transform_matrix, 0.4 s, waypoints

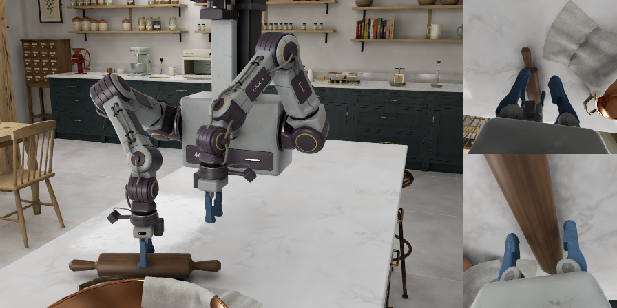R 358 -111 977, -1 0 -100, -94 -34 1, 72. L 339 64 1107, 0 0 -100, 100 0 0, 30. Base. Camera 1353 493 1524, -91 -34 -24, -35 94 0
right matrix: 0.343 -0.939 -0.010 0.358 -0.939 -0.343 0.002 -0.111 -0.005 0.008 -1.000 0.977; gripper: 0.072
left matrix: 0.003 1.000 0.001 0.339 1.000 -0.003 0.002 0.064 0.002 0.001 -1.000 1.107; gripper: 0.030
base: 0.000 0.000 0.000

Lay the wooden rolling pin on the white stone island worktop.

right matrix: 0.342 -0.940 -0.005 0.358 -0.940 -0.342 0.003 -0.111 -0.005 0.003 -1.000 0.949
left matrix: 0.002 1.000 0.001 0.340 1.000 -0.002 0.001 0.064 0.001 0.001 -1.000 1.107
